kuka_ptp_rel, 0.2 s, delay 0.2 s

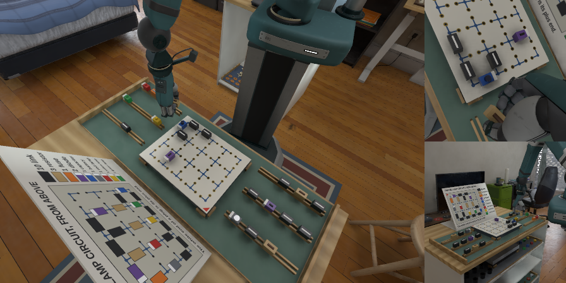R joints 35 41 115 24 -44, 373 -238 107, -60 -9 -80, 79 13 -60, 11, tips 17 46 121, 22 71 100, 5 74 105. Torso joints 716. Base. Camera 785 68 599, -53 -20 -83, -43 90 5

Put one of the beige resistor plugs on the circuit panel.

PTP_REL {A1 -2.20, A2 0.32, A3 -0.82, A4 0.46, A5 -4.90}
GRIP(0.0)
